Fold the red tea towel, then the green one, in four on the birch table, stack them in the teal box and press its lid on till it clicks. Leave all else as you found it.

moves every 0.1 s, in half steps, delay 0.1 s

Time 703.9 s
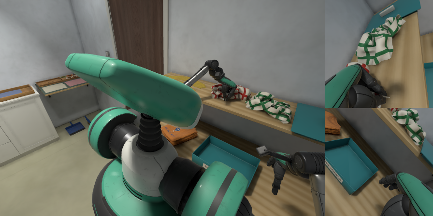C530 R599621332500600500545501589096t515488623i521606624m504606625r487607622l472604602e582634253 L593597439505600500401505513000t513461625i521453625m502454625r487453621l472452609e501593418

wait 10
L502508504
L498498504
L490480504
L482458504
L476440500500496496500
L474432494500492496500
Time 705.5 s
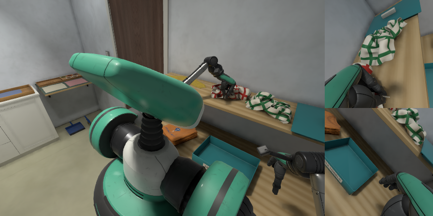C530 R600621333500600499545501589096t515488623i521606624m504606625r487607622l472604602e582634254 L590589440506600500401506512000t514460625i521453625m502454625r487453621l472452609e500590419

L478430490502486492500
L482430486502480490500e482486514
L486430480502474486500e478486518
L486428476504470484500e472480520
L486430474504468484500e474476516
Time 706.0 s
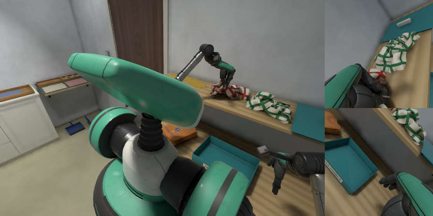C530 R600621333499600499545501589096t515488623i521606624m504606625r487607622l472604602e582634253 L585570436516599505402517492000t513460625i522453625m502454625r487453621l472452609e495586423

L486430474502468484500e480474510
L488432474502468484500e480464508
L488430476504468484500e486462502
L488428474504468484500e494464494
L486430472504470482500e498464494
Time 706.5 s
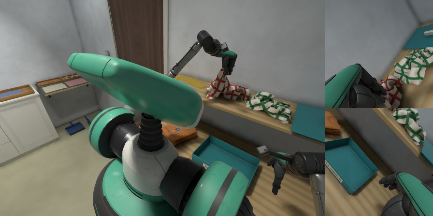C530 R600621333500600499545501589096t515488623i521606624m504606625r487607622l472604602e582634253 L582551429529595514412532464000t513459625i522452625m502454625r487453621l472452609e491576424

L480430468504476484500e488456494
L474430466504482484500e480452496
L468428462506490486500
L463432460508498486500
L459428453508504486500
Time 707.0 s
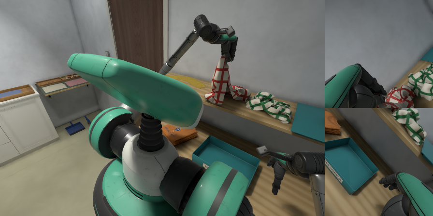C530 R600622333500600499545501589096t515488623i521606624m504606625r487607622l472604602e582634254 L576532420540589524424547455000t513459625i522452625m502454625r487453622l472452609e487566422

L457432453506506488500
L459438457506506488500
L466448464506506490500
L476462476504504494500
L484476484502502496500
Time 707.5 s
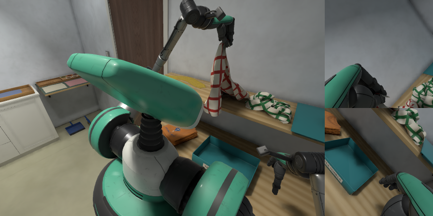C530 R599621332500600499545501589096t515488623i521606624m504606625r487607622l472604602e582634254 L566517410550583527427556462000t513459625i522452625m502454625r487453622l472452609e485559420

L492488492
L498496498
hold
hold
hold
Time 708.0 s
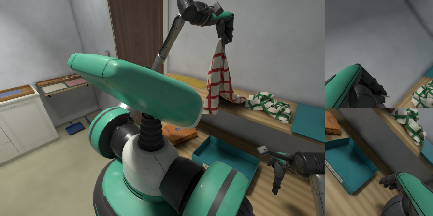C530 R600622333500600499545501589096t515488623i521606624m504606625r487607622l472604602e582634254 L565516409550582527427557462000t513459625i522452625m502454625r487453622l472452609e485559420

B499502500
B497506500
B493511500
L492498502500500498500 B490517500
B487522500
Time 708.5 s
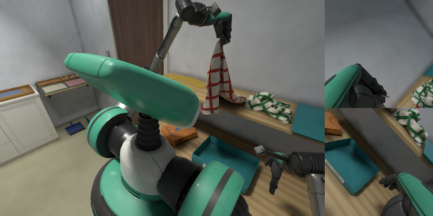C530 R595622333499600499545501589096t515488623i521606624m504606625r487607622l472604602e577634255 L561516410550582527427557462000t513459625i522452625m502454625r487453622l472452609e480559421

B484527499
B482531499
B480535500
B477538500
B475542499
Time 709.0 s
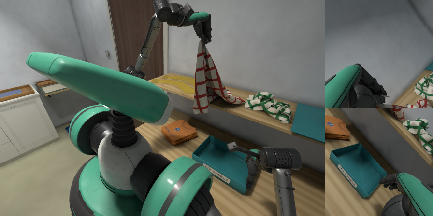C530 R575622337499600499546501589096t515488623i521606624m504606625r487607622l472604602e557634258 L541516414551582526427557462000t513459625i522452625m502454625r487453622l472452609e460559425

B474545499
B472546499
B471547500
B471548500
B472548499
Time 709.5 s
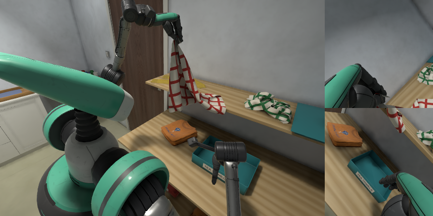C530 R546622342500600499546501589096t515488623i521606624m504606625r487607622l472604602e528634264 L512516419551582526427557462000t513459625i522452625m502454625r487453622l472452609e432559431

B472548499
B473547499
B474544499
B475541500
B477539500
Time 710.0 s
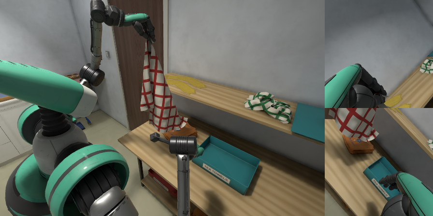C530 R518621348500600499546501589096t515488623i521606624m504606625r487607622l472604602e500634269 L484516424551582526427557463000t513459625i522452625m502454625r487453622l472452609e404559436

B479535499
B481531499
B484527500
B488522500
B490516500
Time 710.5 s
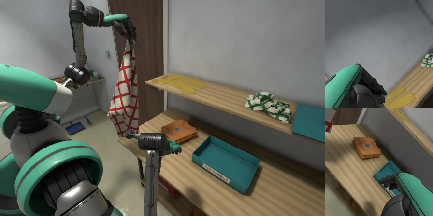C530 R500621351500600499546501589096t515488623i521606624m504606625r487607622l472604602e482634272 L466515428551582526427558463000t513459625i522452625m502454625r487453622l472452609e386559440

B493511500
B497506500
hold
hold
hold
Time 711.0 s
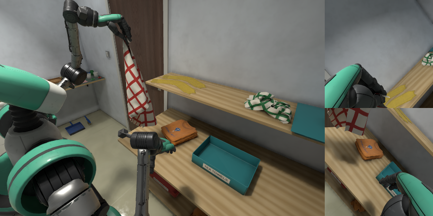C530 R497622352500600499546501589096t515488623i521606624m504606625r487607622l472604602e479634273 L464516429551582526427557463000t513459625i522452625m502454625r487453622l472452609e383559441

hold
hold
hold
hold
R502506510502498504500t500504501i500497501m500496500r500496500l500497502e502488490 L498500504
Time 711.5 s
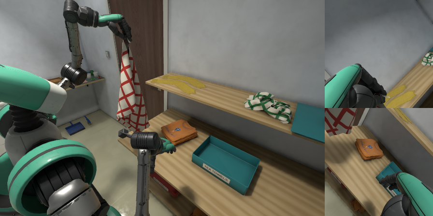C530 R497621352500600499546501589096t515488623i521606624m504606625r487607622l472604602e479634273 L463516428551582526427557463000t513459625i522452625m502454625r487453622l472452609e383559441

R504514524504496508500t500509501i500491501m500491500r500491500l500493504e504478482 L494500508
R505526544506494512500t500511501i500489501m500488500r500488500l500491504e508480490 L490498514
R507534562508492518500t500506500i500490500m500489500r500490500l501492504 L484498520
R511544578510490524500t500505500i500496500m500495500r500495500l500498501 L480498526
R513552590514490526500t500504500i500499500m500499500r500497500l500498501 L480498530500498500500
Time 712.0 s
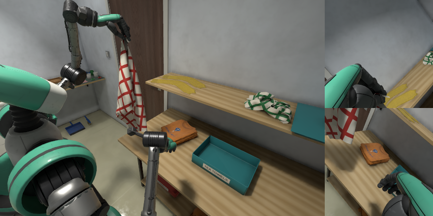C530 R498629365485599504540502592078t515499624i521592625m504593625r488593622l472595607e483628273 L460515433551582526427557463000t513459625i522452625m502454625r487453622l472452609e381560443

R515554594514488528500t500513501i500495501m500498500e521514548 L480498530
R513554592516488528500t500503500i500499500m500499500r500499500 L480498528
R509552586516490530500t500499500 L480498524
R505550578514492530500 L484498520
R501544566514494532500 L490498512
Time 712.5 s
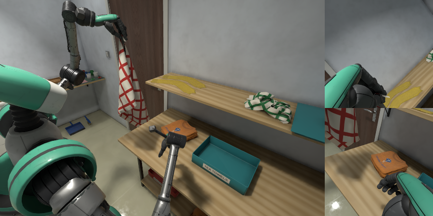C530 R500643389458590512530502595073t515504625i521591626m504592625r488592622l472593608e486635288 L455515440551582527427558462000t513459625i522452625m502454625r487453622l472452609e377562446

R497542554514494534500 L494498506
R493540546514496536500 L498500502
R491538540512496536500
R492532534510496532500
R494528530508498526500
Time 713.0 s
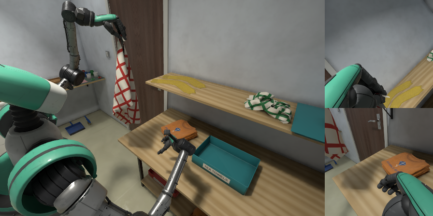C530 R498653401431570518525500597074t515503625i521592626m504592625r488592622l472593608e483643301 L455515441551582527427557462000t513459625i522452625m502454625r487453622l472452609e376562446

R496520522506500520500
R496512514504500512500
R498506506502500506500 L498498498
hold
hold
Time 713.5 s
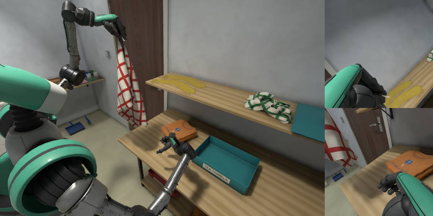C530 R497656405423561519525500597074t515503625i521592626m504592625r488592622l472593608e481646305 L455515441551582527427557462000t513459625i522452625m502454625r487453622l472452609e376562446

hold
hold
hold
hold
hold
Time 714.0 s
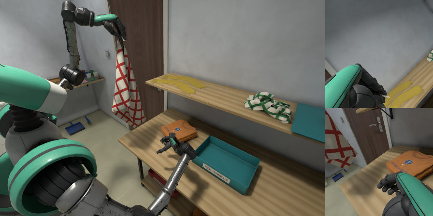C530 R497656405424562519525500597074t515503625i521592626m504592625r488592622l472593608e481646305 L454515441551582527427557462000t513459625i522452625m502454625r487453622l472452609e376562446

hold
hold
hold
hold
hold
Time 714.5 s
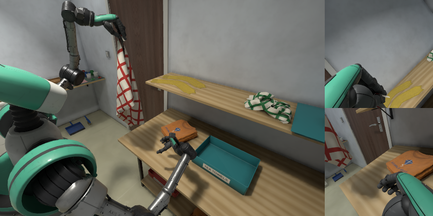C530 R497656405424562519525500597074t515503625i521592626m504592625r488592622l472593608e481646305 L454515441551582527427557462000t513459625i522452625m502454625r487453622l472452609e376562446

hold
hold
hold
hold
hold
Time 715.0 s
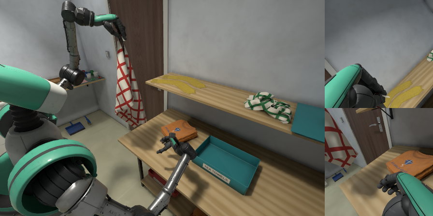C530 R497656405424562519525500597074t515503625i521592626m504592625r488592622l472593608e481646305 L454515441551582527427557462000t513459625i522452625m502454625r487453622l472452609e376562446

hold
hold
hold
hold
hold
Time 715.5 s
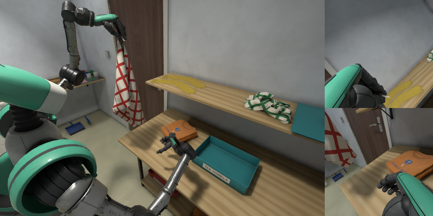C530 R497656405424562519525500597074t515503625i521592626m504592625r488592622l472593608e481646305 L454515441551582527427557462000t513459625i522452625m502454625r487453622l472452609e376562446

hold
hold
hold
hold
hold
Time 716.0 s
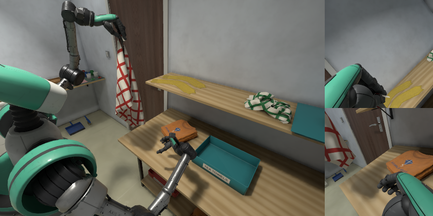C530 R497656405424562519525500597074t515503625i521592626m504592625r488592622l472593608e481646305 L454515441551582527427557462000t513459625i522452625m502454625r487453622l472452609e376562446

hold
hold
hold
hold
hold
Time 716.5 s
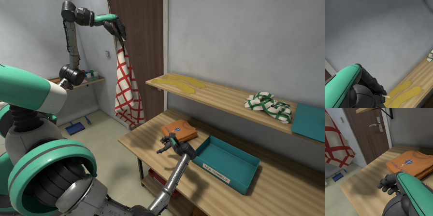C530 R497656405424562519525500597074t515503625i521592626m504592625r488592622l472593608e481646305 L454515441551582527427557462000t513459625i522452625m502454625r487453622l472452609e376562446

hold
hold
hold
hold
hold
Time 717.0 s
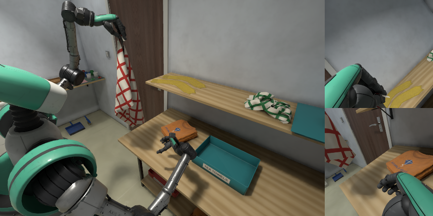C530 R497656405424562519525500597074t515503625i521592626m504592625r488592622l472593608e481646305 L454515441551582527427557462000t513459625i522452625m502454625r487453622l472452609e376562446

hold
hold
hold
hold
hold
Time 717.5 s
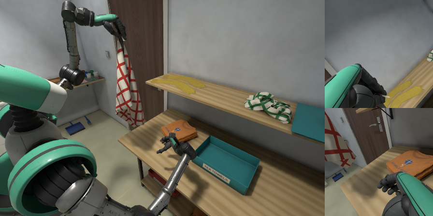C530 R497656405424562519525500597074t515503625i521592626m504592625r488592622l472593608e481646305 L454515441551582527427557462000t513459625i522452625m502454625r487453622l472452609e376562446

hold
hold
hold
hold
hold
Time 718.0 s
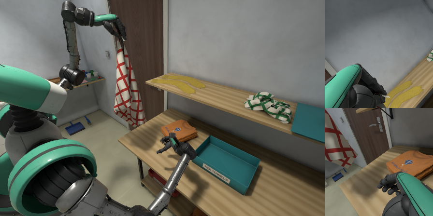C530 R497656405424562519525500597074t515503625i521592626m504592625r488592622l472593608e481646305 L454515441551582527427557462000t513459625i522452625m502454625r487453622l472452609e376562446

hold
hold
hold
hold
hold
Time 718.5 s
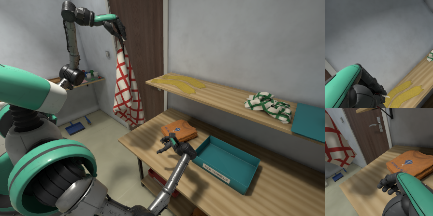C530 R497656405424562519525500597074t515503625i521592626m504592625r488592622l472593608e481646305 L454515441551582527427557462000t513459625i522452625m502454625r487453622l472452609e376562446

hold
hold
hold
hold
hold
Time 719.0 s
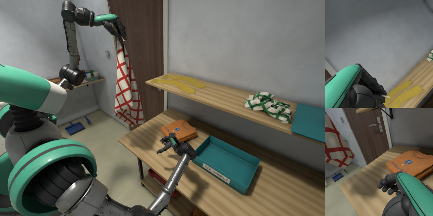C530 R497656405424562519525500597074t515503625i521592626m504592625r488592622l472593608e481646305 L454515441551582527427557462000t513459625i522452625m502454625r487453622l472452609e376562446

hold
hold
hold
hold
hold
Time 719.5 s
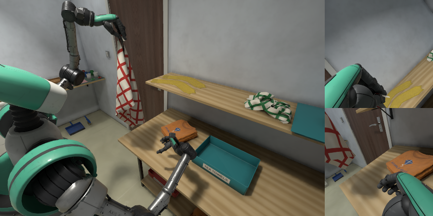C530 R497656405424562519525500597074t515503625i521592626m504592625r488592622l472593608e481646305 L454515441551582527427557462000t513459625i522452625m502454625r487453622l472452609e376562446

hold
hold
hold
hold
hold
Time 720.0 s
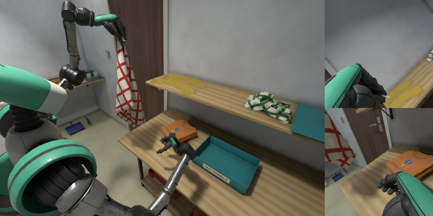C530 R497656405424562519525500597074t515503625i521592626m504592625r488592622l472593608e481646305 L454515441551582527427557462000t513459625i522452625m502454625r487453622l472452609e376562446

hold
hold
hold
hold
hold
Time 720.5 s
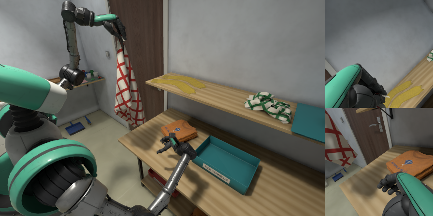C530 R497656405424562519525500597074t515503625i521592626m504592625r488592622l472593608e481646305 L454515441551582527427557462000t513459625i522452625m502454625r487453622l472452609e376562446

hold
hold
hold
hold
hold
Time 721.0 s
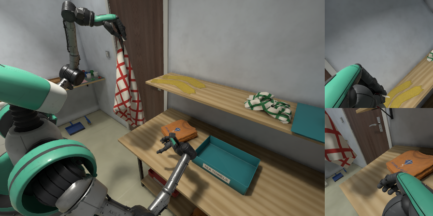C530 R497656405424562519525500597074t515503625i521592626m504592625r488592622l472593608e481646305 L454515441551582527427557462000t513459625i522452625m502454625r487453622l472452609e376562446

hold
hold
hold
hold
hold
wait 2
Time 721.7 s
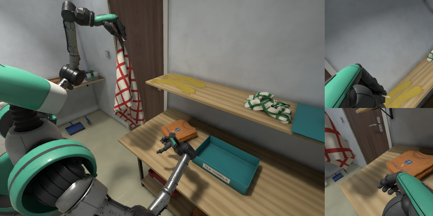C530 R497656405424562519525500597074t515503625i521592626m504592625r488592622l472593608e481646305 L454515441551582527427557462000t513459625i522452625m502454625r487453622l472452609e376562446

hold
hold
hold
hold
hold
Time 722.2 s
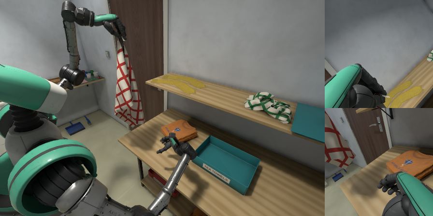C530 R497656405424562519525500597074t515503625i521592626m504592625r488592622l472593608e481646305 L454515441551582527427557462000t513459625i522452625m502454625r487453622l472452609e376562446

R496502506502500504500t500501500r500499500l500499500 L498498494500502500500
R492504516502498508500t500506500i500498500m500498500 L496498486500508500500
R484506528504498514500t500501500i500499500m500499500 L492496474500514500500
R477508540506498520500t500506500i500497500m500497500 L488494464500518500500
R471512550506498526500t500497500i500500499m500499500l501498501 L485492452500524500500
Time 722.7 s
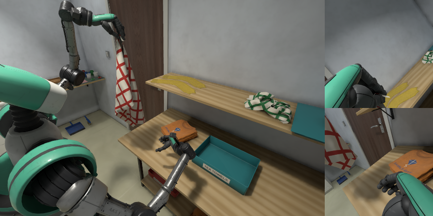C530 R494657410417553520523500597069t515506625i521590626m504590625r488591622l472592608e479647311 L453515435553582522424557469000t513459625i522452625m502453625r487453622l472452609e377562446

R467514556506496530500i500500499m500501500 L483492446500528500500
R465516560508496532500i500501500m500501500 L483492446500530500500
R465516560508498532500l500501500 L485492446498530500500
R469514552506498528500 L487494452498526500500
R475510544504498522500 L489496460500522500500
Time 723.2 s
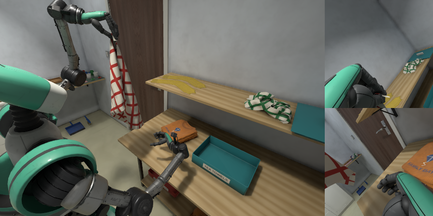C530 R485661425405526519520500598072t515504625i521590625m504590625r488591622l473592608e474649327 L449513421557582507419557489000t513459625i522452625m502453625r487453622l472452609e379563445

R482508530504500516500 L490496472500516500500
R488504518504500510500 L494496482500510500500
R496502508
L500498496
R500500500
